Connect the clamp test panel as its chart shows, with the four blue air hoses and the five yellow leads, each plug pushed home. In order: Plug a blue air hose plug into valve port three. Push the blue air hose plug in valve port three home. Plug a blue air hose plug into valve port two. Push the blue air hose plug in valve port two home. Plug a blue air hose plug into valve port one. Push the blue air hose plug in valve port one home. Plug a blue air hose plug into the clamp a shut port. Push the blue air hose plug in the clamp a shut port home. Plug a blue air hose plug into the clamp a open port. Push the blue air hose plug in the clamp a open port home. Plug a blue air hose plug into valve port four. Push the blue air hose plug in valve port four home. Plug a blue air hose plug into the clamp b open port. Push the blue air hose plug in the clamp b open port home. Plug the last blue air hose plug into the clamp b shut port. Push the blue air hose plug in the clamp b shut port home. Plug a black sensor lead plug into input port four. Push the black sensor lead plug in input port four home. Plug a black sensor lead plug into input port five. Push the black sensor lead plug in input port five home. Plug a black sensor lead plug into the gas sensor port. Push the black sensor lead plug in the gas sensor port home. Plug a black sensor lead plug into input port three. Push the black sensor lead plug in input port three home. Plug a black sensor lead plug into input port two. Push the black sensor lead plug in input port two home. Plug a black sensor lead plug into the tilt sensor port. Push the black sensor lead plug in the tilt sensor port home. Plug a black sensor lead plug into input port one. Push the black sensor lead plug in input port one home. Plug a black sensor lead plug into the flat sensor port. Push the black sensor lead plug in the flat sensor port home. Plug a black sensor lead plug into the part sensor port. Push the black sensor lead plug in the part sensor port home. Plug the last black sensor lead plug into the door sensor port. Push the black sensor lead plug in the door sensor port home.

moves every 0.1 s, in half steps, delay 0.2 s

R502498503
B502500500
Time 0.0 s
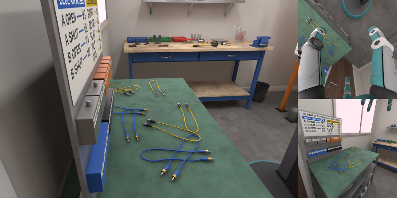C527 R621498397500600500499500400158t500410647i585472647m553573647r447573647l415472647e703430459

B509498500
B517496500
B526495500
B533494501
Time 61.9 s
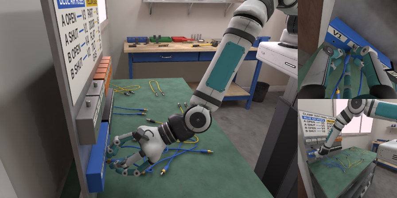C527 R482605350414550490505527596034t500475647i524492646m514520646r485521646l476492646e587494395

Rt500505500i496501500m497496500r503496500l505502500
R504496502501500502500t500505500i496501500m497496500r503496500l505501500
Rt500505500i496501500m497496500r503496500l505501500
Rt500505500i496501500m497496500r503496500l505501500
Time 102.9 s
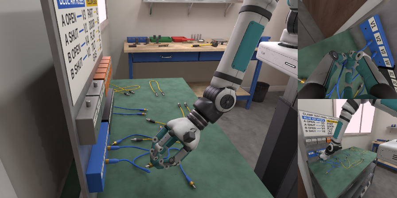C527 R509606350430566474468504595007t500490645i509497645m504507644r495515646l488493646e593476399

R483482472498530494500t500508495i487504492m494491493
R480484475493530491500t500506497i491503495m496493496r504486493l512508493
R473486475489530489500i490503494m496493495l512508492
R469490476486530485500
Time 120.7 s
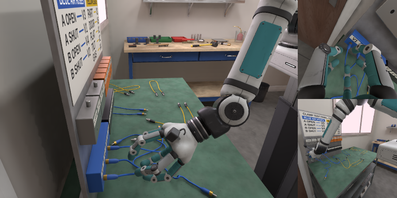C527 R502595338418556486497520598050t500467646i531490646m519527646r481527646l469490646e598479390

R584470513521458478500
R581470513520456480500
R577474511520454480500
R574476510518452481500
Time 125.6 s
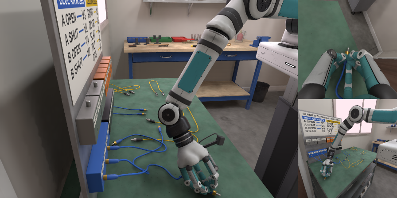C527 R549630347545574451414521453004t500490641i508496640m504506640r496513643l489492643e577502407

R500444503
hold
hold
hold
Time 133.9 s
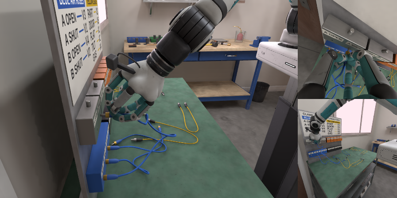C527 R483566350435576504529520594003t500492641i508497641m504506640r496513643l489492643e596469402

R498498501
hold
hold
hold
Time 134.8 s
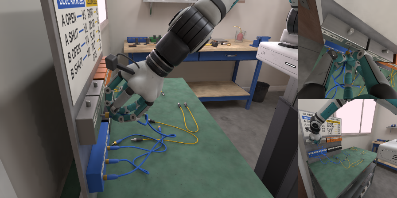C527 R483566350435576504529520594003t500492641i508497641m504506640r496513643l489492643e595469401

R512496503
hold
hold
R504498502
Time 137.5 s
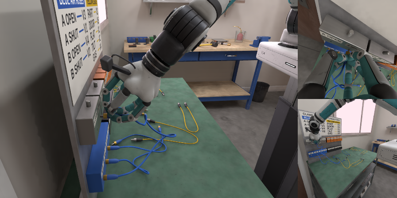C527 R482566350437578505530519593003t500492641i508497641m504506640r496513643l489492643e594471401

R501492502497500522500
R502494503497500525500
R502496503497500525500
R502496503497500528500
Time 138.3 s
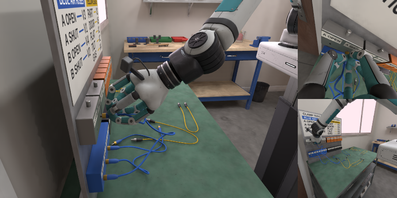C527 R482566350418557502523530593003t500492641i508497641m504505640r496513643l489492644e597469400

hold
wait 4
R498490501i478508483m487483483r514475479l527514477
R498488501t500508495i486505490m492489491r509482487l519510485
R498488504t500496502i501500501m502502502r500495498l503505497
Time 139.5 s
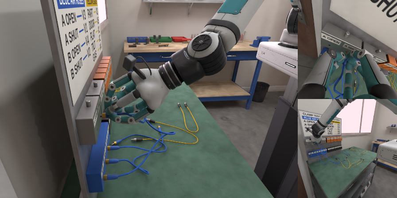C527 R482564350416555502523531592013t500485645i513495644m507510643r494515645l485492645e598468400

R504498502501498502500m502503501r496501501l497500501
R507498502504486505500t500496500i504499500m502504500r497502500l497499500
R508502504506476508500t500494500i506498500m503505500r498503499l497498499
R505510506506478508500t500495500
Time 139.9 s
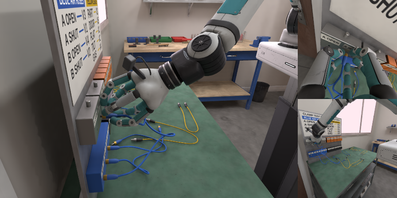C527 R481564350416554501521530593032t500476647i522493647m514519646r485520647l475493647e597468400

R501516504504484505500t500502500i498501500m499498500r502498500l503500500
R501512502t500505500
R504506502501496502500
R504502502t500505500i495501500m497496500r503496500l505502500
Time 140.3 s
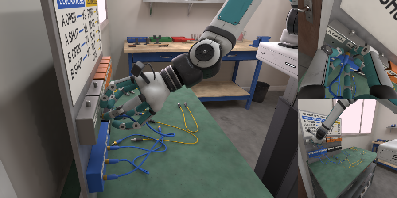C527 R482567350414550491506527596037t500473647i525492647m516521646r484522647l474492647e597467402

Rt500505500i495501500m497496500r503495500l505502500
Rt500505500r503495500l505502500
Rt500505500i495502500m497496500r504495500l505502500
Rt500505500i495502500m497496500r504495500l505502500
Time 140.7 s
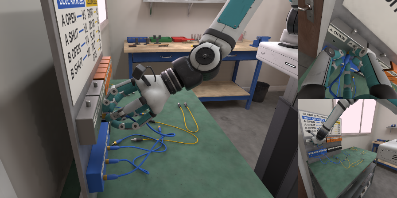C527 R482568350414550490505527596026t500480647i520493647m512517647r487517647l480493647e596468402

Rt500505500i495502500m497496500r504495500l505502500
Rt500505500i495502500m497496500r504495500l506502500
Rt500505500i495502500m497496500r501499499l501500499
Rt500503500i495502500m497496500
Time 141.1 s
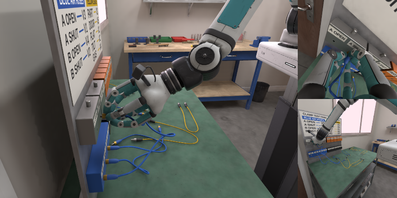C527 R482568350414550490505527596014t500485647i515495647m509513647r491512648l485495647e596468402

Rt500499500i499500500m497496500
Rt500506496i492502495m496494495r507490494l510503495
Rt500516490i479506485m488483486r515479485l523508486
R498498501t500521486i473509479m485478479r518475479l529510480
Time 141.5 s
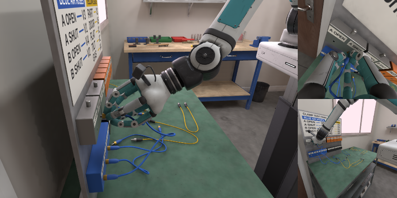C527 R482568350414550490505527596012t500487647i513496648m507510648r491513648l484495647e596468402

R497498502t500521487i472509479m484478480r517475479l528510480
R492500503t500522485i469510475m482476477r518472476l530511477
R490502503t500524482i466511471m481473473r520470472l533512473
R485504504t500525482i466511470m480472471r521469470l534512472
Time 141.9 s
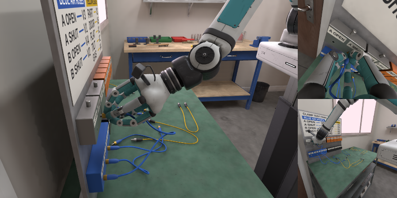C527 R481567350414550490504527596007t500489646i511497646m506509646r493511646l487496646e596468402

R484504505
R481506505i466510470
R479508506
R477508506
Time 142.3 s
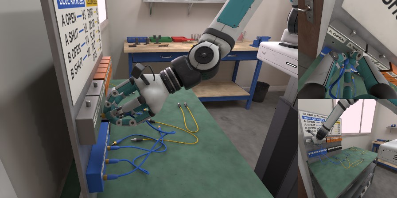C527 R481567350414550490504527596007t500490645i511497646m506509646r493511646l488496646e596469402

R479510506
hold
R482512506
hold
hold
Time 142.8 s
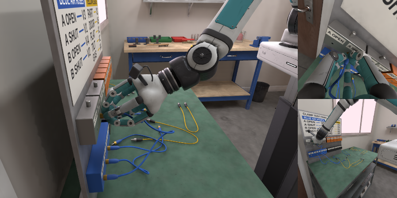C527 R480567349413549490504527596007t500490645i511497646m505509646r492511647l487496646e595469402

R487508505
R491504505
R495502504
R500498503
hold
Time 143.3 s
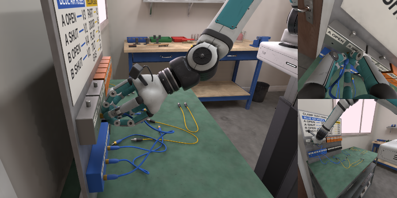C527 R480567349413549490504527596007t500490645i511497646m505509646r492511647l487496646e595469402

R501498504t500519487i473508479m485477480r518475479l527509480
Rt500507496i490503494m494492494r507491494l510503494
Rt500499500i501500500m500501500r500499500l500501500
Rr499500500l499500500
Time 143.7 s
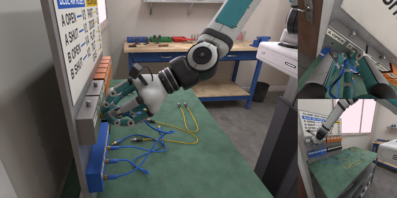C527 R480567349414549490504527596007t500490645i511497646m505509646r492511647l487495646e596469402

R500498503t500499500i501500500m500500499r500500499
Rm500500499r500500499l500500499
Rt500497500i503499500m502502500r499502499l498500499
Rt500492500i508497500m505506500r497505499l494498499
Rt500491500i509496500m506506500r496505499l493498500
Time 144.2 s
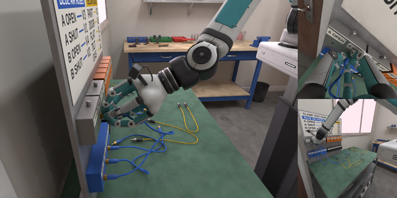C527 R480567349414550490504526596012t500487646i513497646m506511646r491513647l485495647e596469402

Rt500494500i506497500r497503499
Rm502502501r499501501l499500501
Rt500500501r500500501
Rt500497501i503499501m502502501r498502501l498500501
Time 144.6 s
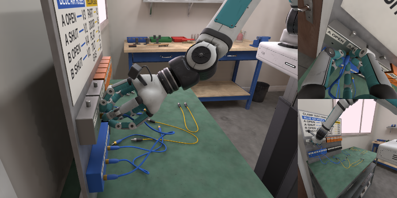C527 R480567349414550490505527596025t500479646i520494646m511517646r488517646l479493646e596469402

R511494504t500494501i505498501m504504500r497504500l495499500
R517492505
R514492505i503499500
Rm501502500
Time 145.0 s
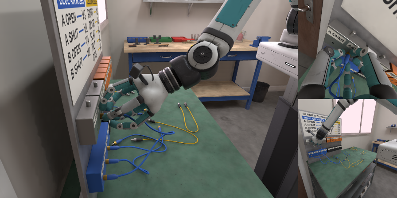C527 R481567350414550490505527596033t500475647i523493647m514519647r486519647l477493647e596468402

hold
hold
R519484505t500498500i503499500m502502500r498503500l498499500
R540472509t500494500i506498500m504505500r496505500l494498500
R563476519502498499500
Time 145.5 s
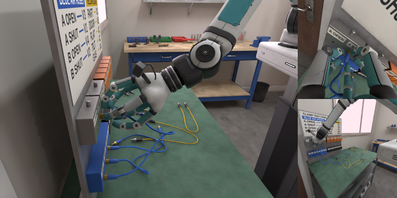C527 R482567350414550490505527596038t500473647i525492647m516522646r484521647l474492647e597467402

R576496535506496498500
R566520552511490494500
R552542566515484493500
R539554576517482492500
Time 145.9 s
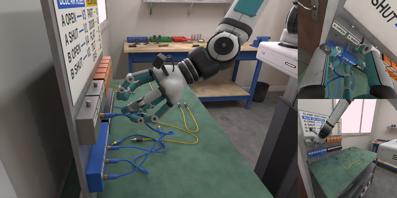C527 R494563354415551490503525597049t500467647i530490647m519526646r481526647l469490647e603458405

R536558578515480490500
R530560581514480489500
R523562581514480489500
R512562580511480489500
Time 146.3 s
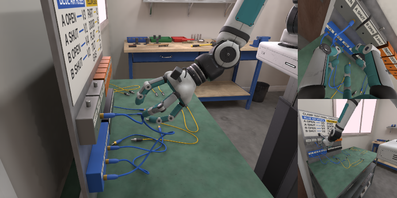C527 R503574369419557485491513599050t500467647i531490647m520527647r480526647l468490647e603455411

R500562578510480490500
R488562578508482491500
R477558574505482491500
R467560571507482492500
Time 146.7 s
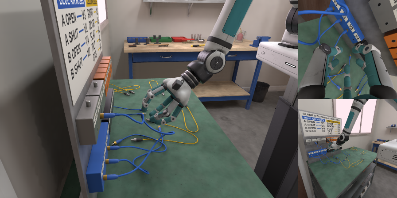C527 R506589386427565479477506597050t500467647i531490647m520527647r480526647l468490647e595458419

R457560569506484495500
R455558569505486496500
R455554569505488496500
R457550562506490498500
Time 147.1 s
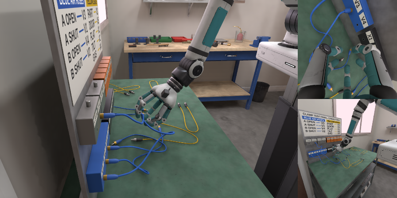C527 R499603401434570473464502593050t500467647i531490647m520527647r480526647l468490647e584467429

R464544551506494501500
R479528532503496500500
R493510513
hold
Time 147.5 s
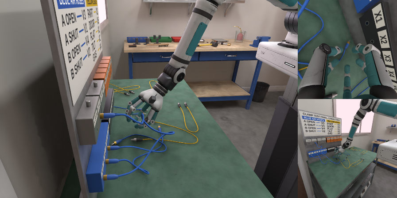C527 R489614414437572471458499591050t500467647i531490647m520527647r480526647l468490647e576479437

R501496502
hold
hold
hold
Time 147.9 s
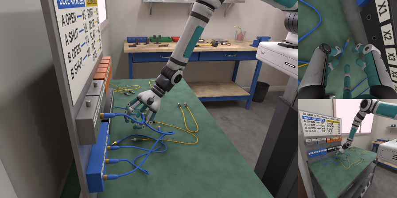C527 R488616415438572471457499590050t500467647i531490647m520527647r480526647l468490647e575480438

R508500507498508497500t500505500i496501500m498497500r503497500l504501500
R513502510497514492500t500506500i495502500m497496500r504495500l505501500
R517502512494520489500t500506500i495502500
R518504514492522486500t500505500i495502500m497496500r504495500l505502500
R520508515492524483500i496501500m497496500l505502500
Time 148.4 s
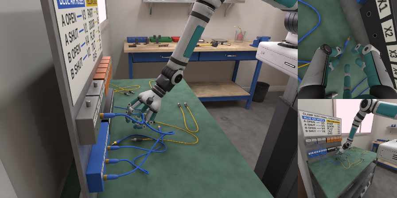C527 R489616416438574473462502592044t500471647i529491647m518525647r482524647l471491647e575480438

R521508517492526483500t500504499i496501499m498497499r503497499l503501499
R521506514492526486500t500509496i489503495m493491495r507491494l510503495
R518504514493524488500t500500499i499500500m499499500r500500499l501500500
R517504512496520488500r499501501
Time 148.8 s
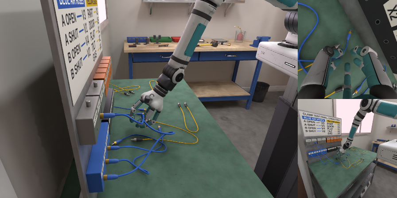C527 R493618419443579479480511597034t500476647i524492647m515521647r486520647l476492647e576478438

R515504509495516491500
R509502505495510494500t500498501
R507500505
hold
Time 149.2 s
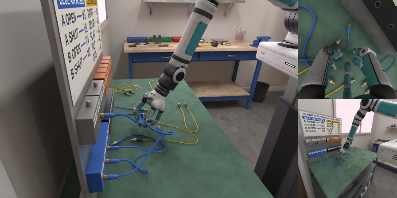C527 R496620422447583484496516599031t500476646i522493646m514519646r487519646l478493646e577477437

hold
R501498502
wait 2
R481512492500508500500
R462524484500516500500
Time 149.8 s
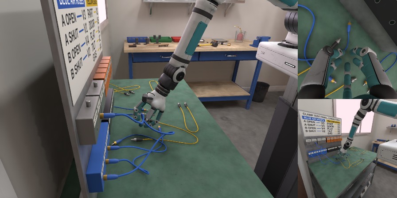C527 R497620422448584484498517599032t500476646i523493647m514519646r486519647l477492647e577477437

R461530482500518500500
R470530488500514500500
R485528494
R496526498501502502500t500501500i498501500m499499500r501498500l501501500
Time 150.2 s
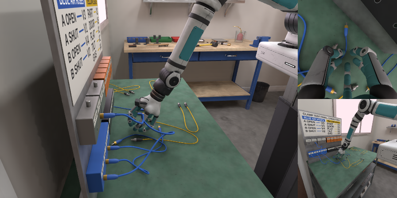C527 R490625419447584489507517598032t500476646i523493647m514519646r486519647l477492647e574484434

R501518502t500505500i495502500m497496500r503496500l505502500
R501508502r503496500
R500508503t500505500i495502500m497496500r502496500
R500508503t500505500i495502500m497496500r502496500l504502500
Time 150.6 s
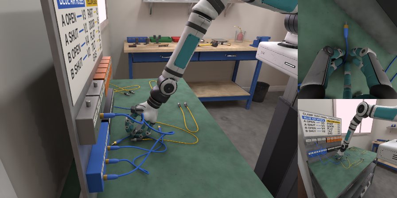C527 R488631418446584492510516598029t500477646i521493647m514519647r488518647l479493646e572489432

R500508503t500505500i495502500m497496500r501496501l503502501
Rt500505500i494502500m497496500r501496501
R498506501t500505500i494502500m497496500r501496501l502502501
Rt500505500i494502500m497496500r501496501l502503501
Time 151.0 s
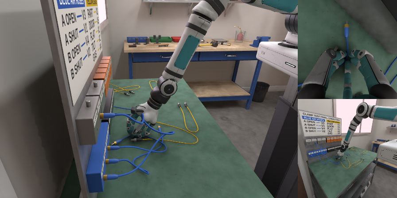C527 R488632418446584492510516598016t500483647i515495647m510514647r493513646l486494645e572491432

Rt500505500i494502499m496495500r501496501l502502501
R501502504t500506499i492502501m496495499r501496500l502503501
R506500508500502500500t500507499i492502500m495494499r502494502l503503500
R514494515500504500500t500508499i490503499m494492501r503494502l504503500
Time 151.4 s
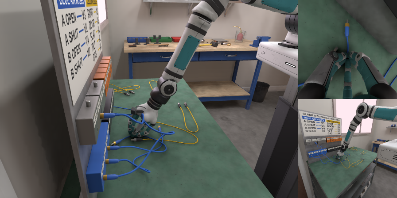C527 R488632418446584492511516598009t500487647i511497648m508511648r495509646l489495646e572491432

R524488527500508500500t500509498m493492500r504493500l506504501
R531486537500510500500t500511498i491503496m492490497r501498498l508504501
R531488539498512501500l510504499
R531494539500514500500t500510497l510503497
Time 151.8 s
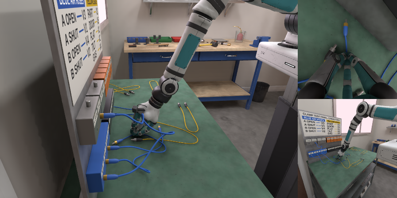C527 R490631421446584493514516598004t500489650i509498651m508510653r496506650l489496649e572488433

R530502538500512500500t500512494i490503495m492488494r505494497l512503494
R526508533500512500500t500521488i476507487m484477485r513482489l525507485
R521510527500510500500t500530480i463511474m475465472r521471477l538513472
R520512522t500535476i459513469m473462467r523469471l542516465
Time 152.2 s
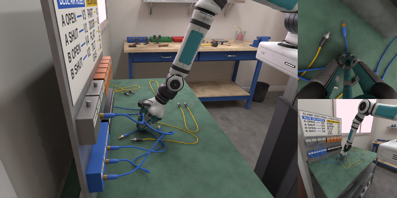C527 R497630429446584498522517596003t500491651i509498651m507510652r496506649l490497652e573485436

R516510518502502499500t500524484i470510478m480472477r516480480l529513478
R514510512t500504493i494502491m496494491r502501493l507506490
Rt500488495i514496497m508510496r491517500l489500495
Rt500489496i516496496m509511497r489519500l484499496
